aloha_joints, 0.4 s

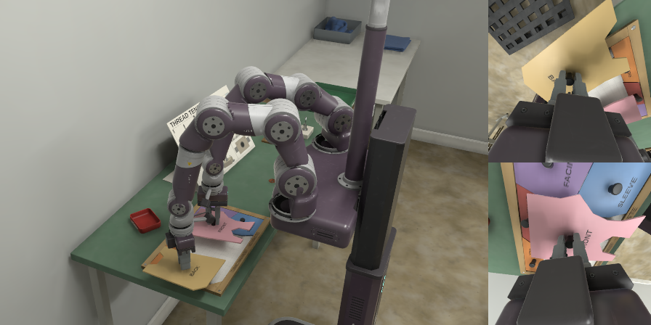R joints -44 52 11 97 -1 21 111, 359 93 82, 0 -1 -100, -92 -40 0, 17. L joints 25 16 58 92 1 14 19, 338 317 89, 0 -1 -100, 70 -71 0, 17. Torso joints 802. Base. Camera -264 1251 1122, 35 -78 -53, -91 -41 1
[0.432, 0.286, 1.005, 1.609, 0.016, 0.243, 0.333, 0.18, -0.760, 0.900, 0.188, 1.691, -0.019, 0.365, 1.934, 0.18, 0.802, 0.000, 0.000, 0.000]

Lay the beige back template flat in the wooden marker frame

[0.459, 0.302, 0.993, 1.590, 0.007, 0.259, 0.335, 0.01, -0.769, 0.989, 0.195, 1.616, -0.001, 0.341, 1.937, 0.00, 0.802, 0.000, 0.000, 0.000]
